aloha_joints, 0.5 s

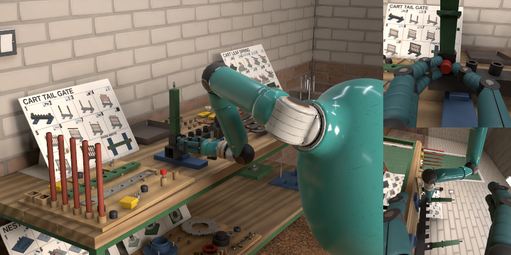R joints 79 95 -122 129 41 65 -9, 287 -174 962, 23 95 21, -24 -15 96, 126, tips 0 -75 146, 12 74 147, -12 74 147. L joints 124 22 -139 105 -153 103 68, 614 138 945, 95 32 3, 32 -95 0, 12, tips 0 15 146, 12 -15 146, -12 -14 147. Torso joints 435. Base. Camera -814 1294 1523, 74 -62 -28, -64 -77 -1
[2.165, 0.384, -2.423, 1.831, -2.664, 1.789, 1.180, 0.10, 0.000, 0.015, 0.146, 0.012, -0.015, 0.146, -0.012, -0.014, 0.147, 1.380, 1.659, -2.125, 2.248, 0.707, 1.143, -0.155, 1.00, 0.000, -0.075, 0.146, 0.012, 0.074, 0.147, -0.012, 0.074, 0.147, 0.435, 0.000, 0.000, 0.000]

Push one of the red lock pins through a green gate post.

[2.163, 0.388, -2.427, 1.814, -2.670, 1.771, 1.175, 0.00, 0.000, -0.010, 0.134, 0.012, 0.004, 0.139, -0.012, 0.003, 0.139, 1.381, 1.658, -2.125, 2.247, 0.709, 1.142, -0.154, 1.00, 0.000, -0.075, 0.146, 0.012, 0.074, 0.147, -0.012, 0.074, 0.147, 0.435, 0.000, 0.000, 0.000]
